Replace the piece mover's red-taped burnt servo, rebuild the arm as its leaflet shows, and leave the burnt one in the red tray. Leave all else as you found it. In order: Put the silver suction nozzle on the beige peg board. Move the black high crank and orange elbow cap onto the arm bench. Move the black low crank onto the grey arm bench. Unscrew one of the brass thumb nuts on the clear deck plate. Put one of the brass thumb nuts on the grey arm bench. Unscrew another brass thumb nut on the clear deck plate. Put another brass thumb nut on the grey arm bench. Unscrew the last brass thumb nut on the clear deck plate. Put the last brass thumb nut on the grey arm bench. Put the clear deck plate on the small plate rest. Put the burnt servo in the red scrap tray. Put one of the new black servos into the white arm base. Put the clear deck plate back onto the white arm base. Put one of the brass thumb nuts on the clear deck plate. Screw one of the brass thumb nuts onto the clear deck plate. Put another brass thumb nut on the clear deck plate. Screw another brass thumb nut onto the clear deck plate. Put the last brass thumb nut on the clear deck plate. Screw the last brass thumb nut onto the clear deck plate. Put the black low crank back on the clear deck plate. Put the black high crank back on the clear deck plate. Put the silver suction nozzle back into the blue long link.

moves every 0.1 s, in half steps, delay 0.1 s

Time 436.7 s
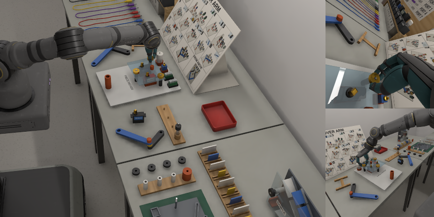C544 R491766592501600499514500599017t512522604i518553605m503549605e433697517

R500502498500456502500
hold
hold
R500500498500496502500
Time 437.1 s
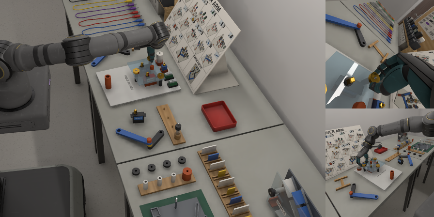C544 R491766592501600500485500599017t512522604i518554605m503549605e436705521

hold
hold
Rt501515495i499490496m501496498
Rt500506499i500496499m500498500
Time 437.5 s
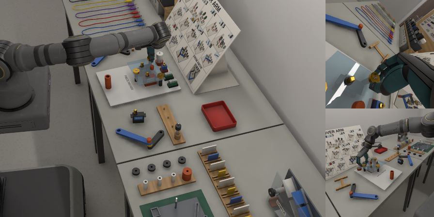C544 R491766592500600500484500599020t513521604i518555605m503550606e437705521

Rt500499500i500501500m500501500
R500500498i500501500
Rt500498500i500501500m500502500
Rt500498500i500502500m500502500
Rt500495500i500504500m500505500
Rt500493500i500509500m500513499
Rt500496500i500506500m500512500
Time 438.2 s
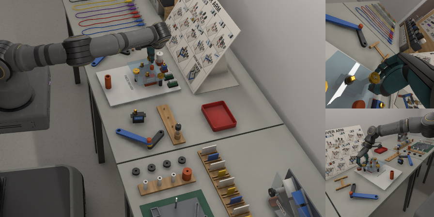C544 R491766592500600500484500599026t512518604i518558605m503554605e437705521

Rm500508500
hold
R500496500t500501500
R500490498e500500496
R500484498500514500500
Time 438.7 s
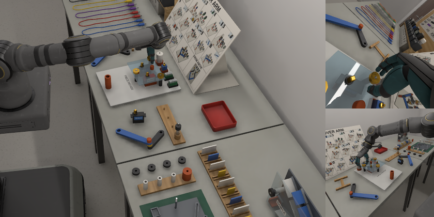C544 R491766592500600500484500599036t512515604i518563605m503563605e437705521

R500482498500530500500
R502484498500558500500
R500490498500580500500
R500496498500598500500
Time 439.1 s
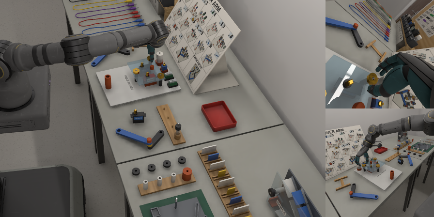C544 R492764592500600500496500600036t512516604i518563605m503563605e435702518

R498500496500606500500
R498502496500610500500
R498502496500612500500
R500500496500612498500
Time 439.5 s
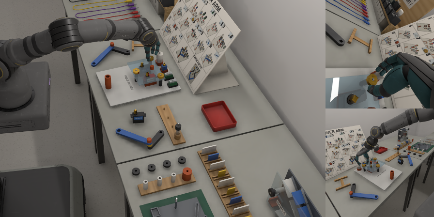C544 R491764592499600499547501588035t512516604i518563605m503563605e428686520

R502496494502612498500
R502490494502612496500
R504486496502612496500
R504484500500612496500e424504636
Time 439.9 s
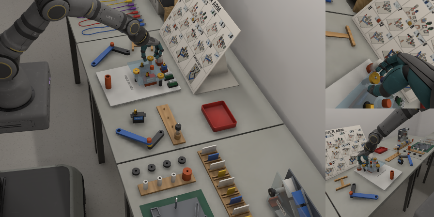C544 R491765591498600499588502548035t512516604i518563605m503563605e416674541

R504486502498612496500
R502490502498614496500
R500494500496612496500
R498496502496600496500
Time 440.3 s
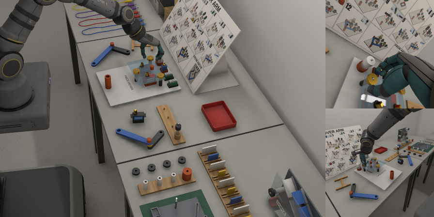C544 R491764591498600501600502491035t512516604i518563605m503563605e406675559

R496498502496582498500
R496506502498554500500
R498512500498530500500
R498516500
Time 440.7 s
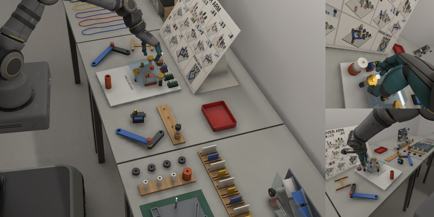C544 R491763591500600501584500446035t512516604i518563605m503563605e406682568

R500516500
R500512500
hold
hold
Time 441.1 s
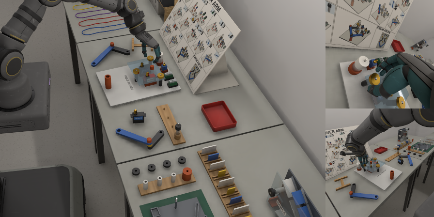C544 R491765592500600500581500441035t512516604i518563605m503563605e406685570

hold
Rt500501500i500498500m500499500
Rt500505500i500495500m500495500
hold
Ri500495500m500495500
Rt500504500i499495500m500495500
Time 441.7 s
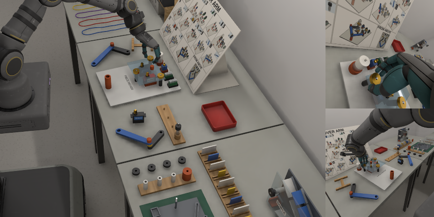C544 R491766592500600500581500442029t512519604i518560605m503560605e406685570

Ri500495500m500495500
Rt500499500i500495500m500495500
Rm500495500
Ri500499500m500495500
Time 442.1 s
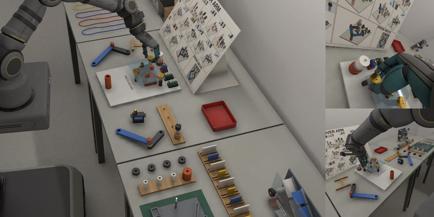C544 R491766592500600500581500442022t512519604i518555606m503553605e406685570

Rm500495500
Rt500503500i499497499m500499500
Rt501510498i499492498m500498499
Rt502517496i499487496m501496497
Rt502519495i499486496m501494497
Rt501516496i499488496
Rt501514496i500489496m500495498
Rt501513497i500490497
Rm500496499
R500500498500490500500
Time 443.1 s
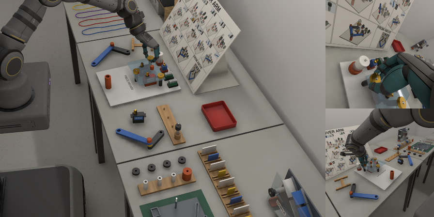C544 R491766592500600500581500442018t513521604i518553605m503551605e406685570

R500500498500476500500
R502500498500454500500m500496498
R502500498500436500500t500512497
R502500498500422502500t500513497
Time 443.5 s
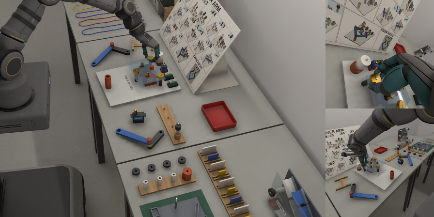C544 R491766592500600500590499457018t513521604i518553605m503551605e405681568

R502500498500414502500
R502500498502412500500t500515495i499489496
R502500498502410500500t500517495i499488496m501495498
R502502496502410500500t500518494i499487495
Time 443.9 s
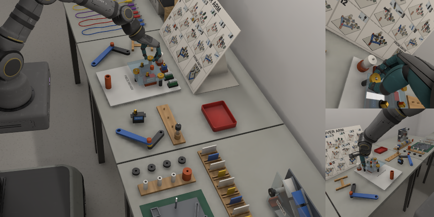C544 R491766592500600500600500495018t513521604i518553605m503551605e406677562

R502502496500410500500
R500502498500410500500
R502502498500410500500
R502502498502410500500
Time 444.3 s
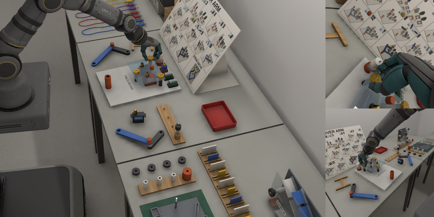C544 R491766592500600499591501541018t514522604i519553605m504551605e413674547

R502500500502410500500
R502500500502410500500
R502500500502410500500
R504500498504410500500
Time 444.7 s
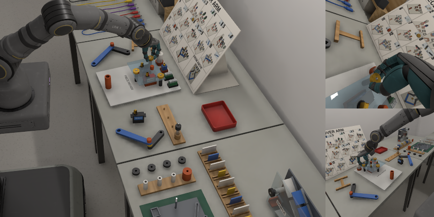C544 R491766592500600499563501578018t513522604i519553605m504551605e424680527

R504500498504410502500
R504500498502410502500
R504500498502412502500
R502500498502422500500
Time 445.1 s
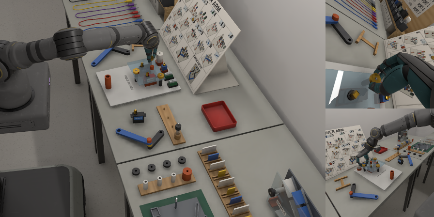C544 R491766592500600499520501598018t513521604i519552605m504550605e432695516

R502500498502434500500
R502500498502456500500
R502500498500474502500
hold
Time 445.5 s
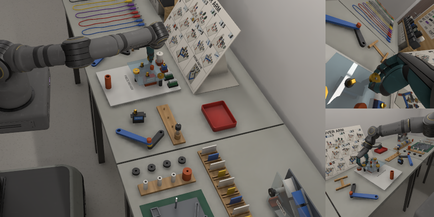C544 R491766592501600500487500599018t514521604i519553605m504550605e436705519

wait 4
R502498498t498518495i498488496m500496499
R502496498
R502494498
R504492500
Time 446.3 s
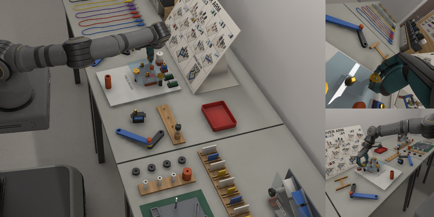C544 R491766592500600500484500599018t514521604i518553605m503551605e437707520

R504492500
R500500500
R502500498
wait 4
R504498498t498513496i500491497m500497498
R504494498500504500500t499504499i500497499m500499499
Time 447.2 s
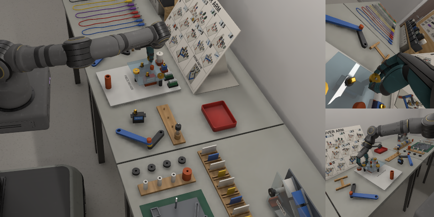C544 R491766592500600500484500599018t513521604i518553605m503551605e437706520

R504488498500518500500t500499500i500501500m500501500
R502484498500538500500t500499500i499501500m500502500
R502484498500572500500t500498500i499502500m500502500
R500490498500602500500t500498500i500502500m500503500
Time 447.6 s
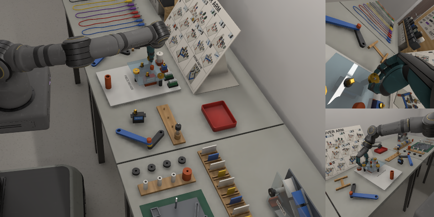C544 R491765592500600500490500600022t514519604i518555606m503552605e436704519

R498496498500624500500t500494500i500506500m500508500
R498500496500634500500i500507500m500510500
R498502496500632500500t499497500i500506500
R502498496502628498500t499500500
